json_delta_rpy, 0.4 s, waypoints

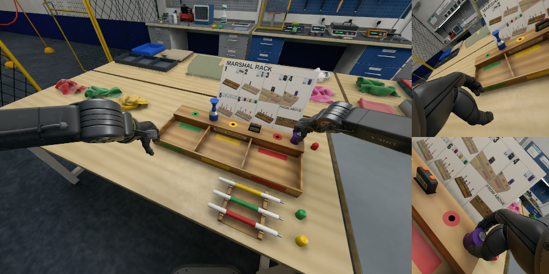R 572 -378 86, 0 0 -100, 98 -22 0, 28, tips 14 18 104, 20 59 106, 5 59 105, -9 36 47, -18 35 43. L 448 162 172, 0 -9 -100, -100 0 0, 42, tips 13 -12 105, 20 -67 105, 5 -67 106, -8 -34 56, -18 -33 50. Base. Head 0 45. Camera 135 -1 524, 71 0 -71, 0 -100 0

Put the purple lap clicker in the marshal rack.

{"right": {"position": {"x": 0.3, "y": 0.8, "z": -12.6}, "grip": 0.17, "thumb": {"thumb_x": 1.5, "thumb_y": 23.9, "thumb_z": -7.0}, "index": {"index_x": -1.8, "index_y": -13.0, "index_z": -3.3}, "middle": {"middle_x": -0.6, "middle_y": -12.3, "middle_z": -4.3}, "ring": {"ring_x": -0.2, "ring_y": 0.2, "ring_z": -0.1}, "little": {"little_x": 0.3, "little_y": 0.0, "little_z": 0.0}}, "left": {"position": {"x": -0.2, "y": -0.1, "z": 0.0}, "thumb": {"thumb_x": 0.1, "thumb_y": 0.0, "thumb_z": 0.0}, "ring": {"ring_x": -0.1, "ring_y": 0.3, "ring_z": -0.8}, "little": {"little_x": 0.2, "little_y": 0.0, "little_z": 0.1}}}
